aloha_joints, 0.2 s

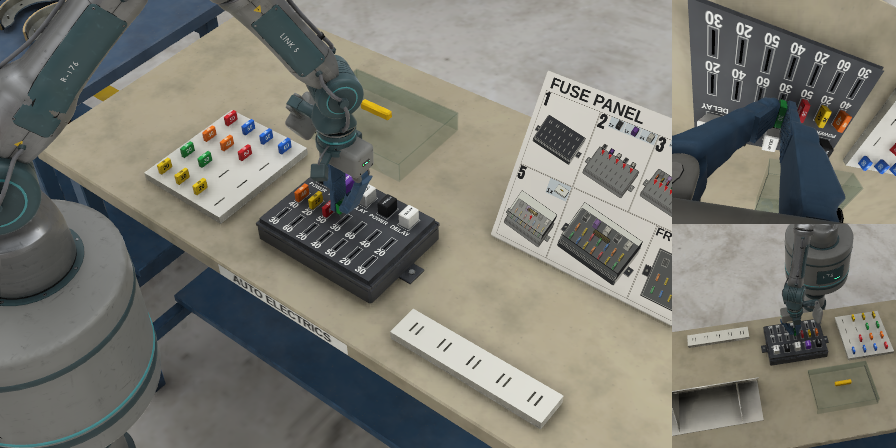R joints 37 41 109 4 31 -30, 445 -305 93, 0 4 -100, 18 98 4, 8. Torso joints 305. Base. Camera -552 -984 1221, 59 41 -70, 50 -86 -8
[0.649, 0.721, 1.905, 0.063, 0.536, -0.519, 0.09, 0.305, 0.000, 0.000, 0.000]

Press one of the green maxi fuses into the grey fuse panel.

[0.646, 0.720, 1.906, 0.063, 0.535, -0.517, 0.00, 0.305, 0.000, 0.000, 0.000]
